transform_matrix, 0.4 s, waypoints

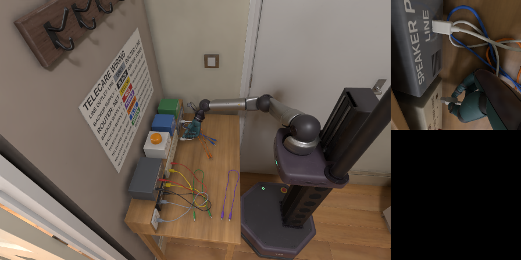R 646 -166 837, 54 82 -17, -2 -20 -98, 2, tips 15 35 124, 16 59 125, 6 45 64, -10 43 56, -22 42 51. Base. Camera 394 685 1845, 14 -67 -73, -99 -13 -6
matrix: 0.841 -0.019 0.541 0.646 -0.534 -0.196 0.822 -0.166 0.091 -0.980 -0.175 0.837; gripper: 0.002; thumb: 0.015 0.035 0.124; index: 0.016 0.059 0.125; middle: 0.006 0.045 0.064; ring: -0.010 0.043 0.056; little: -0.022 0.042 0.051
base: 0.000 0.000 0.000

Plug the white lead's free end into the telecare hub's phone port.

matrix: 0.818 -0.151 0.555 0.654 -0.572 -0.112 0.813 -0.167 -0.060 -0.982 -0.178 0.836; gripper: 0.000; thumb: 0.015 0.042 0.122; index: 0.017 0.053 0.123; ring: -0.010 0.042 0.057; little: -0.021 0.042 0.051
